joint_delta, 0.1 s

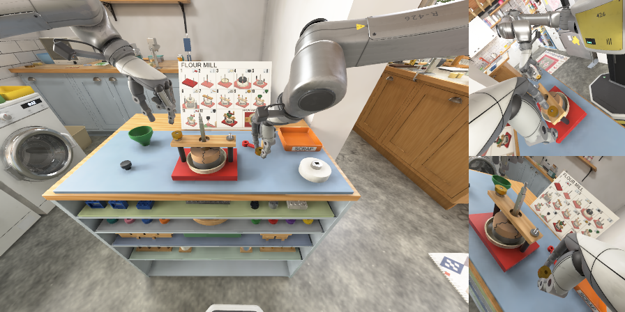R joints 118 64 -91 121 -93 62 -114, 499 -66 112, -1 0 -100, 94 34 0, 12, tips 15 31 134, 16 72 136, 7 47 72, -11 45 64. L joints 106 78 -77 103 146 -77 -51, 538 212 188, 1 -1 -100, 19 98 -1, 27, tips 14 -20 135, 17 -80 136, 7 -47 80, -11 -43 71. Torso joints 551. Camera 141 2 380, 77 1 -63, 2 -100 0

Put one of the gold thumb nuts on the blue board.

R498490478529457505579488t502505499i500494499m500501500r500500499 L494468504479520466436501t500500500i500499500m500500500r500500500
